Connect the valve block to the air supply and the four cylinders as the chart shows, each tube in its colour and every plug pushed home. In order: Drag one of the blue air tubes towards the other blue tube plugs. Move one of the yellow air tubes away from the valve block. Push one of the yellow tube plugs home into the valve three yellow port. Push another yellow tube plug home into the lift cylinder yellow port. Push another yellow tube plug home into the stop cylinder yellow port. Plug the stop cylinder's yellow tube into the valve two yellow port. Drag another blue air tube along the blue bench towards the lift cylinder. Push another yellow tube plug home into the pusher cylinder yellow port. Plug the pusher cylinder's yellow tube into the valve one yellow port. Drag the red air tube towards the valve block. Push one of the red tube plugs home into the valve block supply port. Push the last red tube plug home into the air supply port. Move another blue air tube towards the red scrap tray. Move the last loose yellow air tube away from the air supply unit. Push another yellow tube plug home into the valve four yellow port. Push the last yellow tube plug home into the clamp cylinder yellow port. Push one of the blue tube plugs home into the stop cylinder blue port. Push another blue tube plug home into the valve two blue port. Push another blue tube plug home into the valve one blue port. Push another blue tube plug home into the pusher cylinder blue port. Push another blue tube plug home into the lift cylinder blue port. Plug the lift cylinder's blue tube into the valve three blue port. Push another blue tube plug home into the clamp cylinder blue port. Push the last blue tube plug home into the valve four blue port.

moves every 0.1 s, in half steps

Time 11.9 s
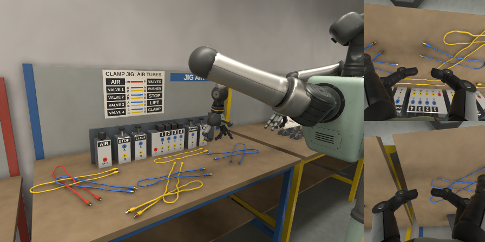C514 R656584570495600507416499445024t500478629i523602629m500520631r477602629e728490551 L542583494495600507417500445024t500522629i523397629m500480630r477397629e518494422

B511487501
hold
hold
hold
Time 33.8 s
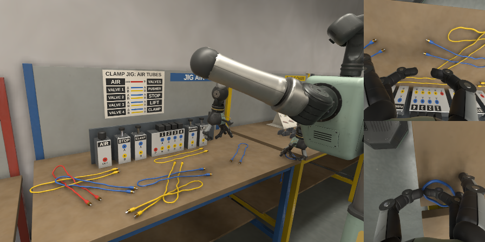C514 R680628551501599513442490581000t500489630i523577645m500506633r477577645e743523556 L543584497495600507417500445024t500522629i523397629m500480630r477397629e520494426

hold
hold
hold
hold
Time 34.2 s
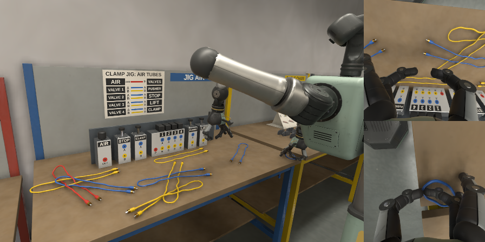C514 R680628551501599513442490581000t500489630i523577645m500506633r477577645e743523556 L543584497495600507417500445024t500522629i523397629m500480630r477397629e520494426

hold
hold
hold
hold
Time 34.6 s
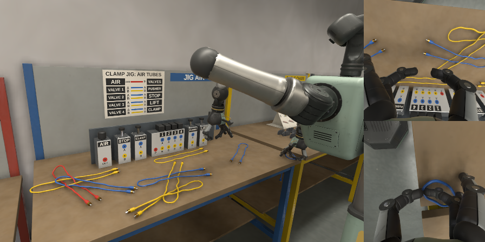C514 R680628551501599513442490581000t500489630i523577645m500506633r477577645e743523556 L543584497495600507417500445024t500522629i523397629m500480630r477397629e520494426

hold
hold
hold
hold
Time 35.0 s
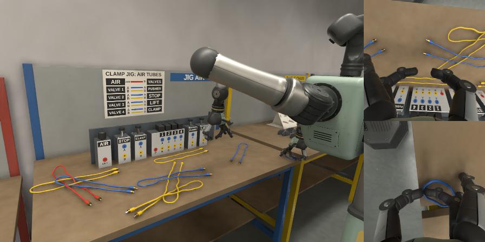C514 R680628551501599513442490581000t500489630i523577645m500506633r477577645e743523556 L543584497495600507417500445024t500522629i523397629m500480630r477397629e520494426

hold
hold
hold
hold
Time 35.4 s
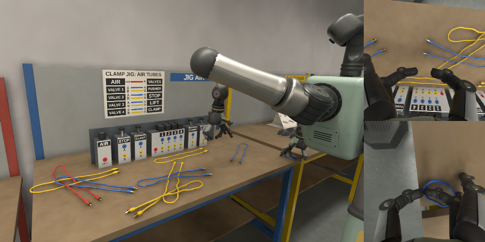C514 R680628551501599513442490581000t500489630i523577645m500506633r477577645e743523556 L543584497495600507417500445024t500522629i523397629m500480630r477397629e520494426

hold
hold
hold
hold
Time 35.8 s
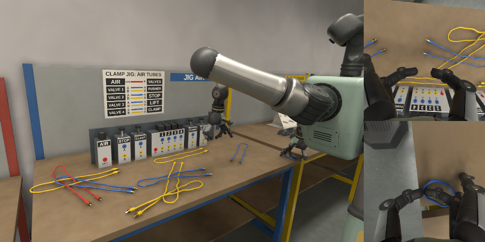C514 R680628551501599513442490581000t500489630i523577645m500506633r477577645e743523556 L543584497495600507417500445024t500522629i523397629m500480630r477397629e520494426

hold
hold
hold
hold
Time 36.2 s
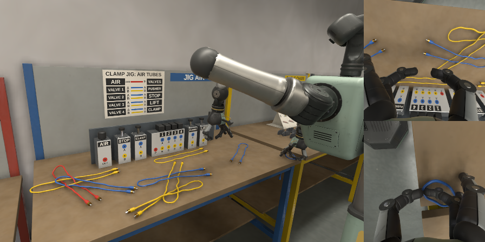C514 R680628551501599513442490581000t500489630i523577645m500506633r477577645e743523556 L543584497495600507417500445024t500522629i523397629m500480630r477397629e520494426

hold
hold
hold
hold
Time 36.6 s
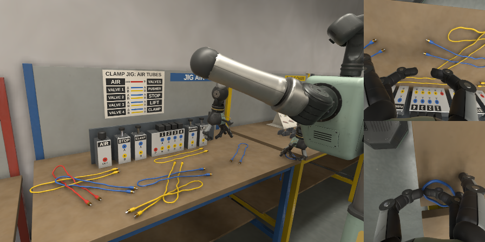C514 R680628551501599513442490581000t500489630i523577645m500506633r477577645e743523556 L543584497495600507417500445024t500522629i523397629m500480630r477397629e520494426

hold
hold
hold
hold
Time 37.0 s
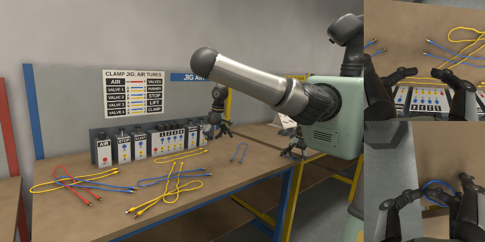C514 R680628551501599513442490581000t500489630i523577645m500506633r477577645e743523556 L543584497495600507417500445024t500522629i523397629m500480630r477397629e520494426

hold
hold
hold
hold
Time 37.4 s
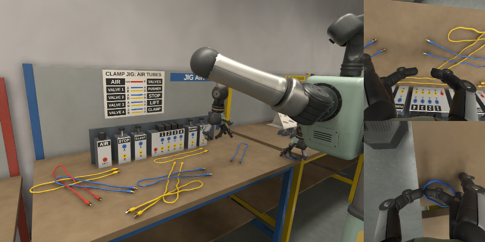C514 R680628551501599513442490581000t500489630i523577645m500506633r477577645e743523556 L543584497495600507417500445024t500522629i523397629m500480630r477397629e520494426

hold
hold
hold
hold
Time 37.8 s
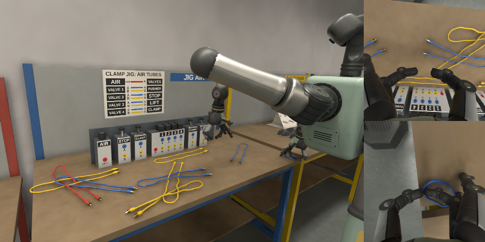C514 R680628551501599513442490581000t500489630i523577645m500506633r477577645e743523556 L543584497495600507417500445024t500522629i523397629m500480630r477397629e520494426

hold
hold
hold
hold
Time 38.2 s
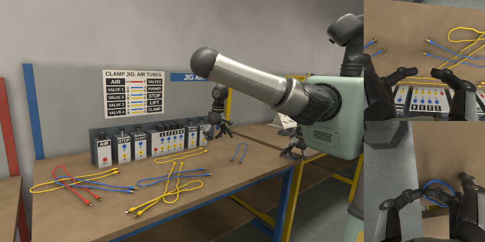C514 R680628551501599513442490581000t500489630i523577645m500506633r477577645e743523556 L543584497495600507417500445024t500522629i523397629m500480630r477397629e520494426

hold
hold
hold
hold
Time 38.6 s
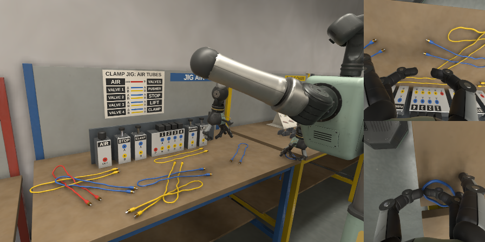C514 R680628551501599513442490581000t500489630i523577645m500506633r477577645e743523556 L543584497495600507417500445024t500522629i523397629m500480630r477397629e520494426

hold
hold
hold
hold
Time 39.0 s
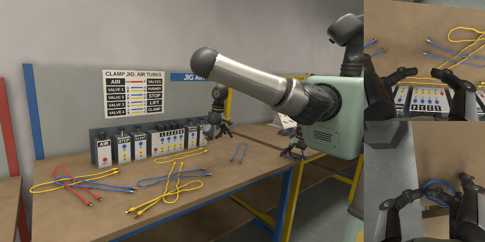C514 R680628551501599513442490581000t500489630i523577645m500506633r477577645e743523556 L543584497495600507417500445024t500522629i523397629m500480630r477397629e520494426

hold
hold
hold
hold
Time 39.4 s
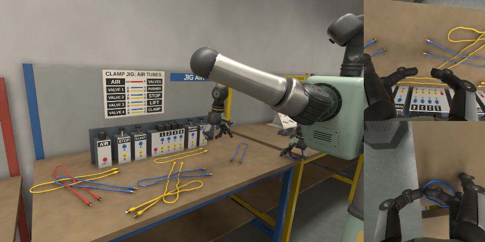C514 R680628551501599513442490581000t500489630i523577645m500506633r477577645e743523556 L543584497495600507417500445024t500522629i523397629m500480630r477397629e520494426

hold
hold
hold
hold
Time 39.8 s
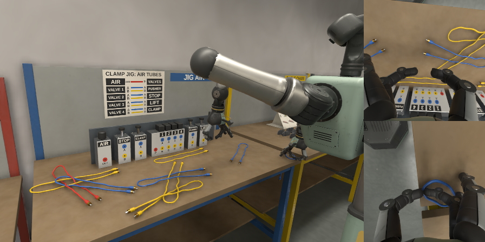C514 R680628551501599513442490581000t500489630i523577645m500506633r477577645e743523556 L543584497495600507417500445024t500522629i523397629m500480630r477397629e520494426

hold
hold
hold
hold
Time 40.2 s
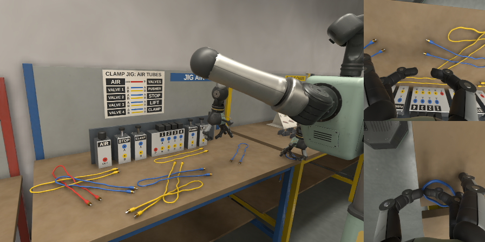C514 R680628551501599513442490581000t500489630i523577645m500506633r477577645e743523556 L543584497495600507417500445024t500522629i523397629m500480630r477397629e520494426

hold
hold
hold
hold
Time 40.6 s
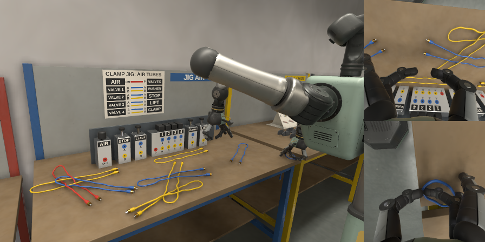C514 R680628551501599513442490581000t500489630i523577645m500506633r477577645e743523556 L543584497495600507417500445024t500522629i523397629m500480630r477397629e520494426

R502486508502492499500
R504472518502484499500
R503460530504476499500
R504452539506470498500
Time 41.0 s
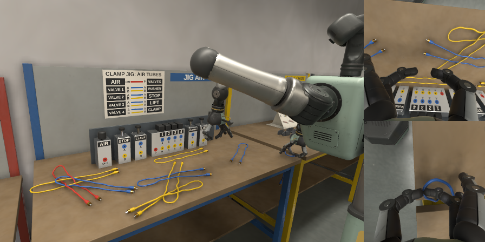C514 R681624553500599514436489576000t500489630i523577645m500506633r477577645e747521554 L543584497495600507417500445024t500522629i523397629m500480630r477397629e520494426

R503446543508464498500
R501448544508460498500
R502450546506458498500
R500452546504456499500t500512492m500481486
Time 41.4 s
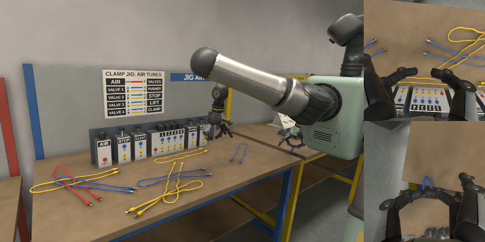C514 R681613563496598519417487554000t500489630i523577645m500506633r477577645e753519549 L543583497495600507417500445024t500522629i523397629m500480630r477397629e520494426

R501456544504454499500t500514490i500501500m500478483
R500460540504454499500t500516488m500475480
R498460540504454499500t500518487m500473477
R498460540504454499500t500520485m500471474
